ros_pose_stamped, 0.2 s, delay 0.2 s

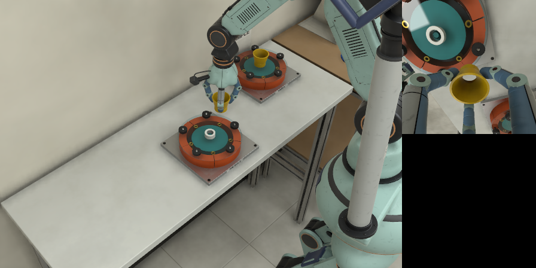R 424 52 953, 0 0 -100, 54 -84 0, 39, tips 0 -27 146, 24 14 146, -24 13 146. Base. Camera -186 945 1932, 42 -55 -72, -79 -61 1
pose: {position: {x: 0.4240, y: 0.0519, z: 0.9531}, orientation: {x: 0.959, y: 0.282, z: 0.000, w: 0.002}}
gripper: {position: 0.0386}
thumb: {thumb_x: 0.0000, thumb_y: -0.0266, thumb_z: 0.1461}
index: {index_x: 0.0244, index_y: 0.0140, index_z: 0.1458}
middle: {middle_x: -0.0235, middle_y: 0.0135, middle_z: 0.1462}
base: {forward: 0.0000, left: 0.0000, turn_left: 0.000}

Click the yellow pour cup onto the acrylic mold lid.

pose: {position: {x: 0.4069, y: 0.1170, z: 0.9512}, orientation: {x: 0.959, y: 0.282, z: -0.001, w: -0.001}}
gripper: {position: 0.0236}
thumb: {thumb_x: 0.0000, thumb_y: -0.0095, thumb_z: 0.1388}
index: {index_x: 0.0043, index_y: 0.0024, index_z: 0.1356}
middle: {middle_x: -0.0032, middle_y: 0.0000, middle_z: 0.1361}
base: {forward: 0.0000, left: 0.0002, turn_left: 0.000}
